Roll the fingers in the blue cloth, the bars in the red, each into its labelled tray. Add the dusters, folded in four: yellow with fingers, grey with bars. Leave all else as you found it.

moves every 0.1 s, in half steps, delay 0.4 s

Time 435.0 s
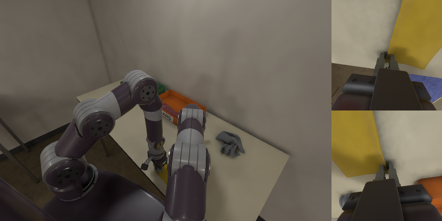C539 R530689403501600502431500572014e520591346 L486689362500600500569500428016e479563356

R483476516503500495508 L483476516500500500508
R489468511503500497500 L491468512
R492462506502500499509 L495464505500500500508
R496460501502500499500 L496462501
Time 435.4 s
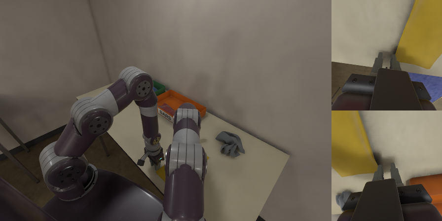C539 R525687407504600504431500572023e516592347 L482687367500600500569500427024e475561360

R499468498502500499500 L498468501
R499480498 L498480499
hold
hold
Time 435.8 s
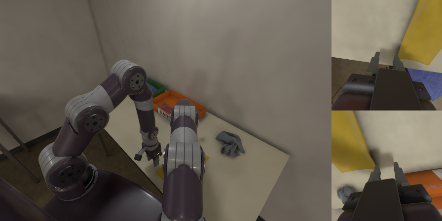C539 R523681410506600506431500572040e514589347 L480681369500600500569500427040e471556360

hold
hold
hold
R501498496 L501498496
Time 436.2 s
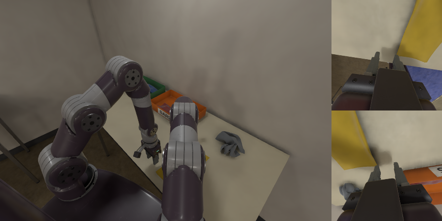C539 R523677410507600507431499572040e513585346 L480677369500600500569500427040e469552358

hold
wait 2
R516494473500514500500 L501498504500514500504
R528492450499528502505 L501496511500528500500
R533492438499536504500 L503494511500534500500
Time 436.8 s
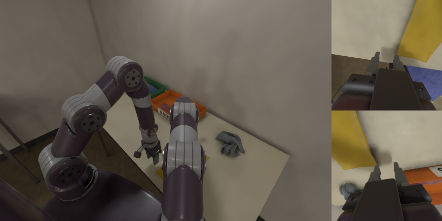C539 R523677410507600507431499572040e514585346 L480677369500600500569500427040e469552358

R531496440497536505500 L505494512500536500500
R527498439497536505500 L507494512502536501500
R524498440497536505500 L509494513502536501500
R521498444497536503500 L511496511500536500500
